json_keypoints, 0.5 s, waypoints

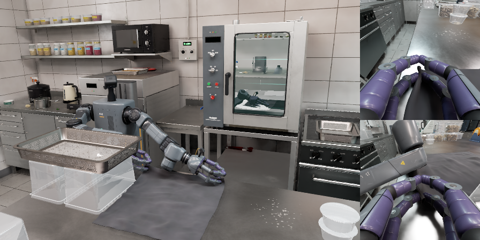R 558 590 57, 8 96 -28, 100 -8 -1, 0, tips 22 -3 176, 22 9 177, -22 13 176, -22 -5 176. L 523 983 35, -5 91 -40, 100 5 0, 0, tips 22 4 176, 22 -8 177, -22 -8 177, -22 10 177. Camera 1787 1348 705, -88 -40 -27, -41 91 -3
{"right": {"points": [548.2, 475.5, 90.6, 547.6, 591.1, 56.9, 567.6, 589.5, 56.8], "thumb": [22.1, -3.3, 176.1], "index": [22.1, 8.8, 177.1], "middle": [-22.1, 12.6, 176.5], "ring": [-22.1, -5.3, 176.3]}, "left": {"points": [528.6, 873.5, 83.8, 533.1, 983.6, 35.3, 513.1, 982.6, 35.2], "thumb": [22.1, 3.5, 176.2], "index": [22.1, -8.5, 177.2], "middle": [-22.1, -7.7, 176.7], "ring": [-22.1, 10.2, 176.8]}}

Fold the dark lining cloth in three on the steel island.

{"right": {"points": [503.9, 477.6, 93.4, 499.7, 592.6, 58.0, 519.7, 591.6, 58.0], "thumb": [22.1, 26.2, 157.2], "index": [22.1, -33.9, 148.5], "middle": [-22.1, -30.6, 149.1], "ring": [-22.1, 35.2, 147.9]}, "left": {"points": [489.3, 875.1, 104.4, 493.6, 984.8, 54.8, 473.7, 983.7, 54.8], "thumb": [22.1, -26.3, 157.4], "index": [22.1, 33.5, 148.2], "middle": [-22.1, 34.3, 148.6], "ring": [-22.1, -33.4, 148.9]}}
